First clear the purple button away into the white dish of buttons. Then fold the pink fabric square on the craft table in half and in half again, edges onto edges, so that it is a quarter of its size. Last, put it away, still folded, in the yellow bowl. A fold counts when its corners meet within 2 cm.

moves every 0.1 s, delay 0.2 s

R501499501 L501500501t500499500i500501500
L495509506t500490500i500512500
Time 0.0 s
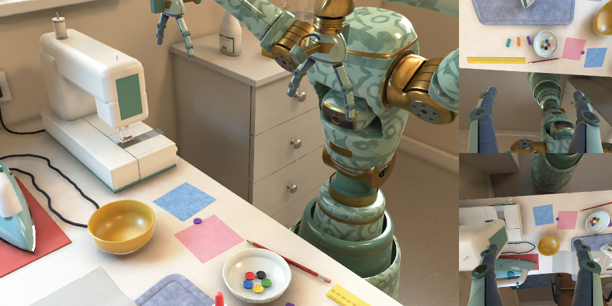C532 R473567456500600500566500425083t500451596i500549597e485542515 L529563387500600500434500575083t500550596i500451597e591535388

L485524513t500488500
R501500500 L479533518t500489500i500511500
L478536520t500492499i500510499
L478536521t500494500i500511500
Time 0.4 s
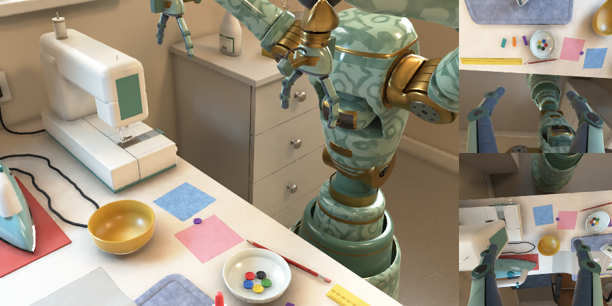C532 R473567456500600500566500425083t500450596i500549597e485542515 L523572392500600500434500575065t500538597i500462597e586536387

L478536521t500495500i500511500e473505503
L477536520t500495500i500512500e471506505
L478536520t500494500i500511500
L478535520t500493500i500505500
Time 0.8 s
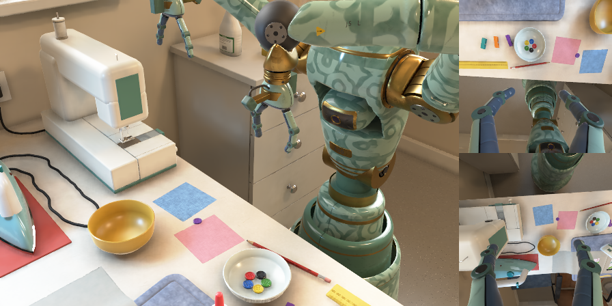C532 R473567456500600500566500425083t500450596i500549597e485542515 L513588401500600500434500575046t500531597i500474597e575539388

L478535519t500492500i500505500
L478536519t500490500
L478536520t500495499i500511497
L478535520t500485495i500525489e468517513
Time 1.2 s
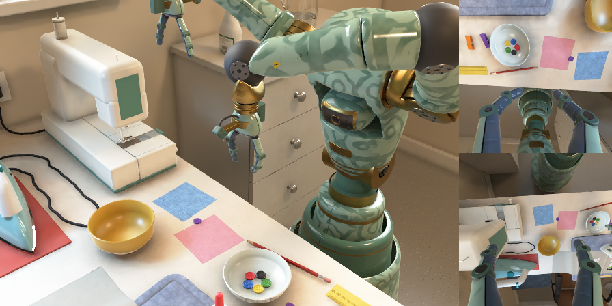C532 R473567456500600500566500425083t500450596i500549597e485542515 L503604409500600500434500575030t500522597i500482597e561544391

L478535519t500494499i500508498e468519515
L479535519t500501501i500492502
L480534517
L483530515i500489503
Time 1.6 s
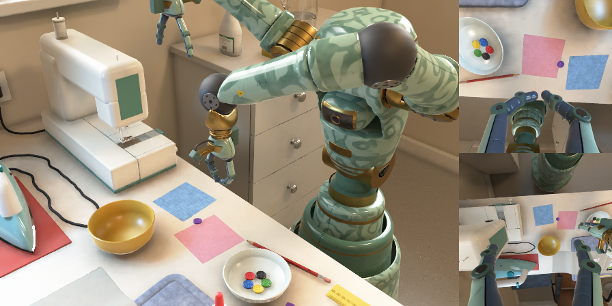C532 R473567456500600500566500425083t500450596i500549597e485542516 L493620418500600500434500575009t500513595i500494594e548553397

L486527513
L488526512
L488525511
L492518508
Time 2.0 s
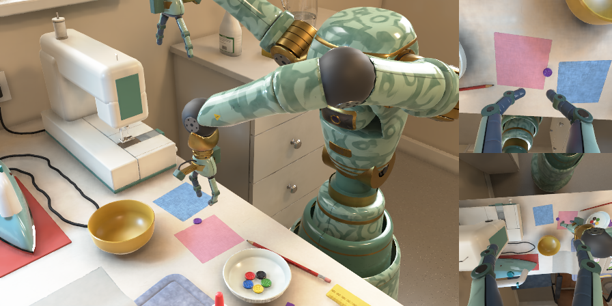C532 R473567456500600500566500425083t500450596i500549597e485542515 L485633424500600500434500575024t500518596i500483596e539562403

L497508504
hold
hold
hold
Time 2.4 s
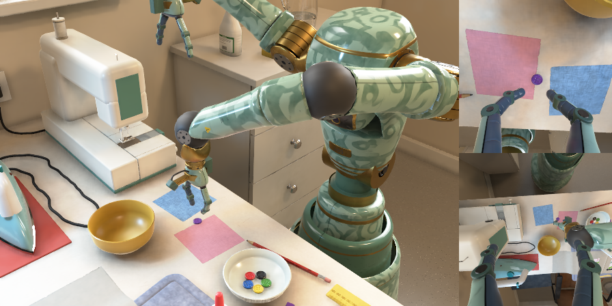C532 R473567456500600500566500425083t500450596i500549597e485542515 L483638426500600500434500575024t500518596i500483596e536567405

hold
hold
L503498499
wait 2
L501500501
L501509501
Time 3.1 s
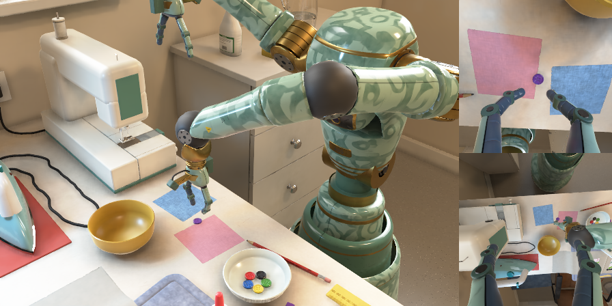C532 R473567456500600500566500425083t500450596i500549597e485542515 L483638426500600500434500575024t500518596i500483596e536566405

L500517501e494511506
L500516501e494510506
L500512501e496510504
L501510500e498510501
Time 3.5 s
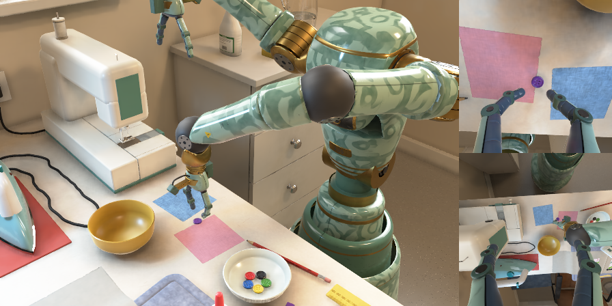C532 R473567456500600500566500425083t500450596i500549597e485542515 L483642426500600500434500575024t500518596i500483596e535569407

L502508500
L502504500
hold
hold
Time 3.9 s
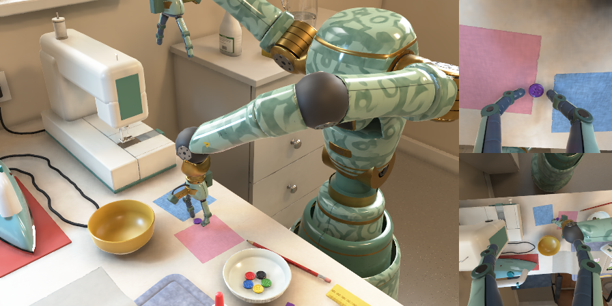C532 R473567456500600500566500425083t500450596i500549597e485542515 L483646426500600500434500575024t500518596i500483596e534572407

L501499500i500499501
L501497500
hold
L500499500
Lt500495500i500505500
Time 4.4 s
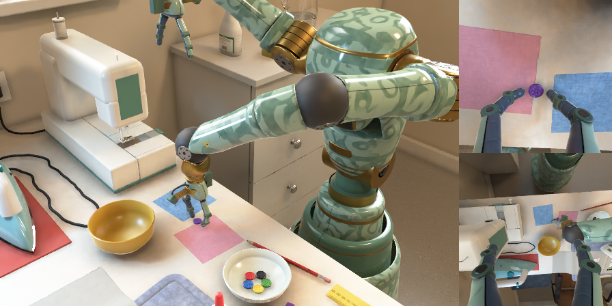C532 R473567456500600500566500425083t500451596i500549597e485542515 L482646426500600500434500575025t500518596i500482597e534572407

L501499500
Lt500495500i500505500
Lt500495500i500506500
Lt500495500i500505500
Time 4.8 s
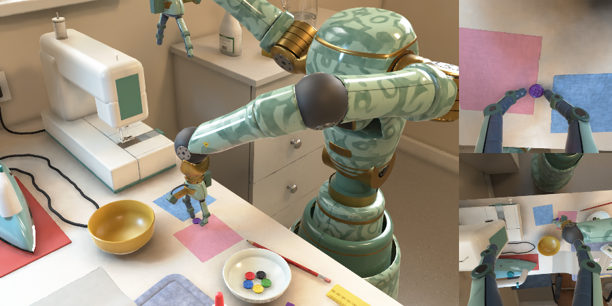C532 R473567456500600500566500425083t500451596i500549597e485542515 L482646426500600500434500575016t500513596i500486597e534572407

Lt500497500i500506500
Lt500495498i500508497
Lt500491496i500514494
hold
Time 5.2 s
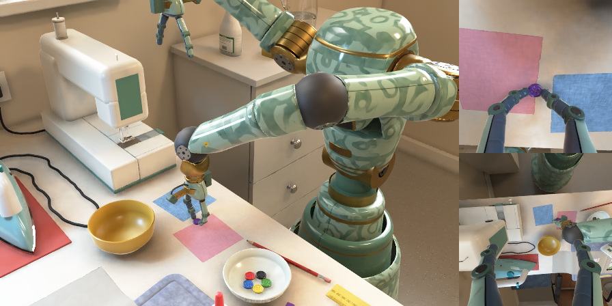C532 R473567456500600500566500425083t500450596i500549597e485542515 L482646426500600500434500575012t500511597i500488598e534572407

Lt500492497i500511495
Li500512495
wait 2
L501496500
L501493500
L502489500
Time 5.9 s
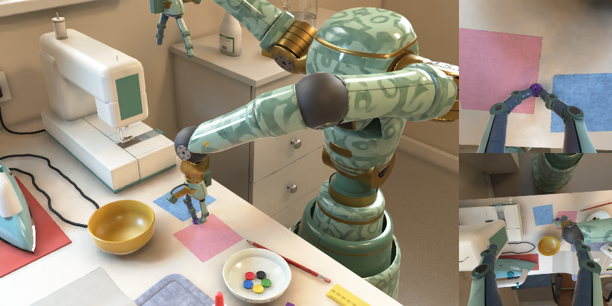C532 R473567456500600500566500425083t500450596i500549597e485542515 L482646426500600500434500575007t500509596i500492596e534572407

L502488500
L502492500
hold
hold
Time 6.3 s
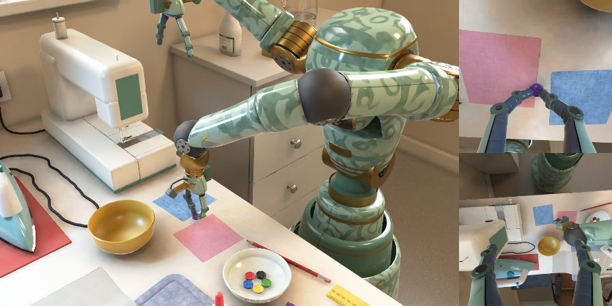C532 R473567456500600500566500425083t500450596i500549597e485542515 L482642426500600500434500575006t500509596i500492597e535569406

L507492491
L514486482
L519484475
L522487472
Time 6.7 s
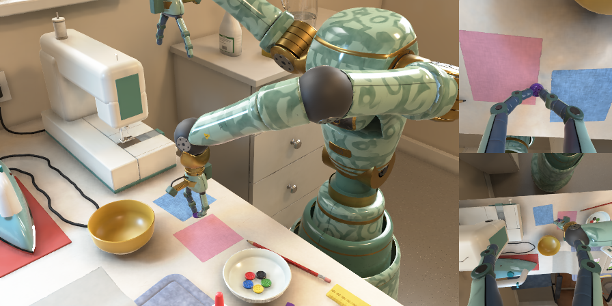C532 R473567456500600500566500425083t500450596i500549597e485542515 L484639423500600500434500575006t500509596i500492597e538566403

L524490468e522487478
L526493465
L527496465
L526499466
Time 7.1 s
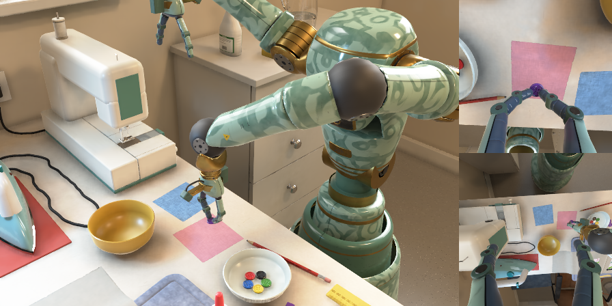C532 R473567456500600500566500425083t500450596i500549597e485542516 L493635411500600500434500575006t500509596i500492597e548560393

L525500466
L525500466e527507478
L525501466e530514476
L524501469e528513480
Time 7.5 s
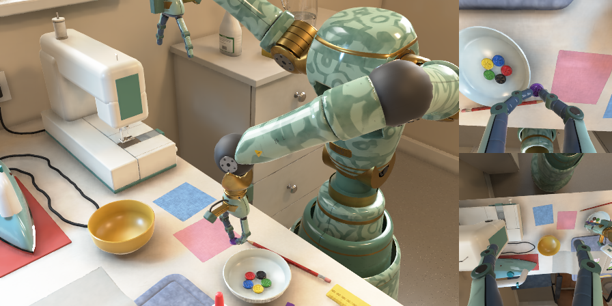C532 R473567456500600500566500425083t500450596i500549597e485542516 L502634397500600500434500575006t500509596i500492597e556560386

L516501481
L506500494
hold
R501499501
